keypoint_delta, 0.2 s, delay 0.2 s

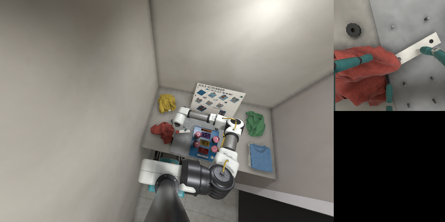R 85 1199 327, 0 100 0, 53 0 -85, 102, tips 0 -47 199, 68 39 199, -41 23 199. Base. Camera 2031, 0 92 40, 100 0 0

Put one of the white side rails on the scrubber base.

R500511500499499500499500500t500500500i500500500m500500500 B500500500
